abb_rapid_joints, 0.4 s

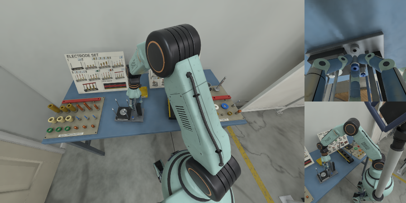R joints -10 32 97 15 55 163, 447 136 924, -22 19 -96, -94 -30 16, 12, tips 0 -15 146, 12 6 146, -11 6 146. Torso joints 280. Base. Head -24 54. Camera 39 180 1520, 53 -24 -81, -41 -91 0
MoveAbsJ [-9.6,32.4,96.6,14.6,55.4,163.4], vmax, fine, tool0;
g_MoveTo 11.5;
Set_thumb [0.0,-14.6,146.3];
Set_index [12.5,6.5,146.3];
Set_middle [-11.0,6.2,146.4];
Set_torso [280.0];
Set_base [0.0,0.0,0.0];
Set_head [-24.0,54.3];

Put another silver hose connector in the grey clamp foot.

MoveAbsJ [-9.6,33.3,96.6,14.8,54.6,163.2], vmax, fine, tool0;
g_MoveTo 0.0;
Set_thumb [0.0,-7.6,143.2];
Set_index [6.0,1.2,142.8];
Set_middle [-6.9,2.8,144.3];
